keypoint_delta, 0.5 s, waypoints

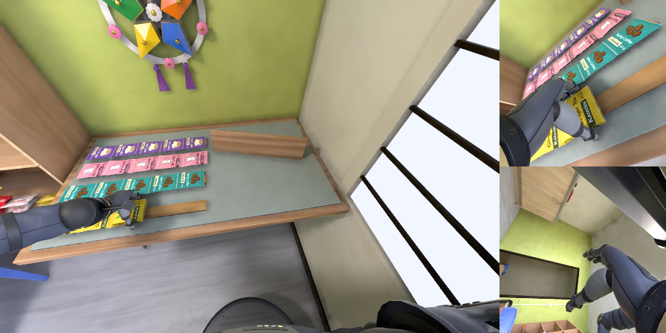R -194 630 -163, -100 0 -5, 4 -33 -94, 96, tips 15 -12 123, 21 106 124, 4 106 125, -13 107 122, -28 104 102. L -399 581 311, 3 100 2, 17 1 -99, 85, tips 15 6 124, 21 -94 125, 4 -94 125, -13 -92 122, -28 -94 108. Base. Head -7 48. Camera 604, 0 74 67, 100 0 0

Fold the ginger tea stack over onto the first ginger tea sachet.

R500501501499497499501499498t500500500i500500500m500500500r500500500l500500500 L500501500496500522503501477t500481501i500507501m500504500r500502500l500501500 B500500501
